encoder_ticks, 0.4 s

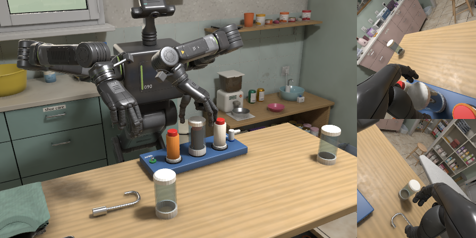R joints 132 51 -115 88 -78 59 -165, 582 -272 203, 0 0 -100, 94 34 0, 50, tips 15 14 124, 24 79 126, 6 80 125, -10 40 66, -21 39 59. L joints 119 -1 -101 78 85 -106 123, 515 -23 151, 0 0 -100, -64 -76 0, 80, tips 15 1 124, 24 -95 126, 6 -94 126, -10 -40 66, -21 -39 59. Torso joints 228. Camera 1400 -473 576, -85 37 -39, 41 91 -3
3547,2630,744,3047,1165,2722,171,50,15,14,124,24,79,126,6,80,125,-10,40,66,-21,39,59,3404,2034,897,2939,3013,846,3447,80,15,1,124,24,-95,126,6,-94,126,-10,-40,66,-21,-39,59,228

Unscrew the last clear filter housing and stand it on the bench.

3540,2630,743,3047,1163,2716,171,50,15,14,124,24,79,126,6,80,125,-10,40,67,-21,38,60,3380,2210,942,3151,2884,1105,3042,81,15,1,124,24,-95,125,6,-95,125,-10,-40,65,-21,-39,59,231
